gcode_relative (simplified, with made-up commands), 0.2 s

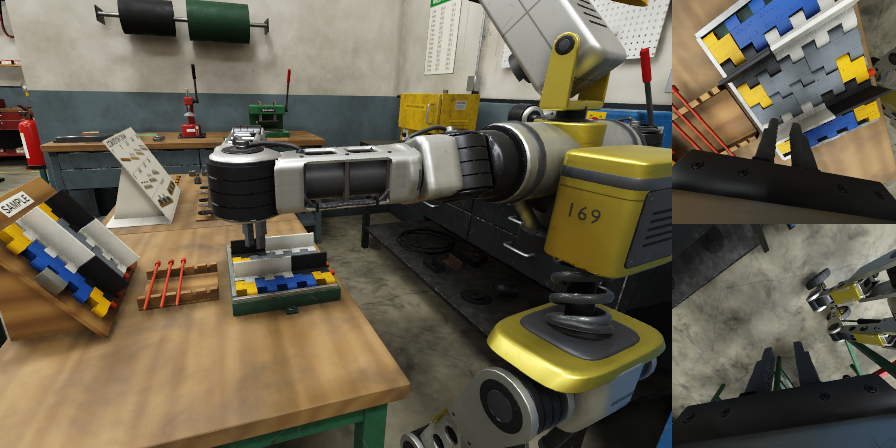R 291 -215 153, 0 0 -100, -91 41 0, 28. L 369 447 108, 0 0 -100, -76 -65 0, 18. Base. Camera -355 612 412, 85 -41 -34, -43 -90 2

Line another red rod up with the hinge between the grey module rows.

T2 G91 G1 X6.2 Y27.6 Z-1.8 A0.1 B0.0 C7.6 S18.0
